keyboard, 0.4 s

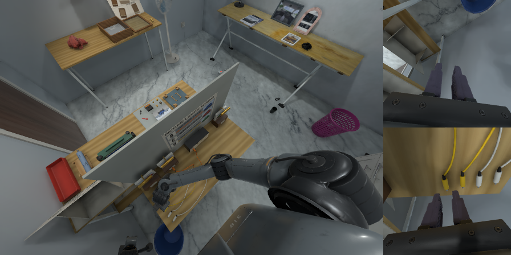R -193 917 -91, -21 94 -28, 80 0 -59, 22. L -322 875 -257, -34 94 1, -4 0 -100, 22. Base. Camera 980, 0 90 43, 100 0 0

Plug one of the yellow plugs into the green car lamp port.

R> f34 w2
